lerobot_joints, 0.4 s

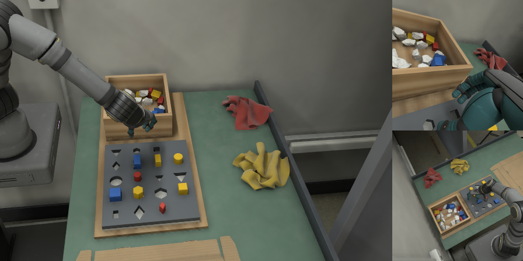R joints 43 18 26 120 44 43 -82, 425 -1 122, -21 19 -96, 80 59 -5, 39, tips 13 13 105, 18 65 105, 4 65 105. Torso joints 505. Base. Camera 421 -851 897, 15 72 -67, 99 -16 5
{"j1.pos": 42.6, "j2.pos": 18.2, "j3.pos": 25.9, "j4.pos": 120.3, "j5.pos": 43.7, "j6.pos": 42.7, "j7.pos": -81.9, "grip.pos": 49, "thumb_x.pos": 12.9, "thumb_y.pos": 13.3, "thumb_z.pos": 104.7, "index_x.pos": 17.7, "index_y.pos": 65.5, "index_z.pos": 105.3, "middle_x.pos": 3.8, "middle_y.pos": 65.0, "middle_z.pos": 104.9, "t1.pos": 505.3, "forward.pos": 0.0, "left.pos": 0.0, "turn_left.pos": 0.0}

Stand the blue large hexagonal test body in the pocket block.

{"j1.pos": 33.8, "j2.pos": 13.4, "j3.pos": 29.9, "j4.pos": 119.0, "j5.pos": 35.1, "j6.pos": 39.4, "j7.pos": -79.9, "grip.pos": 49, "thumb_x.pos": 13.0, "thumb_y.pos": 13.3, "thumb_z.pos": 104.7, "index_x.pos": 17.7, "index_y.pos": 65.6, "index_z.pos": 105.2, "middle_x.pos": 3.8, "middle_y.pos": 64.9, "middle_z.pos": 104.9, "t1.pos": 505.3, "forward.pos": 0.0, "left.pos": 0.0, "turn_left.pos": 0.0}
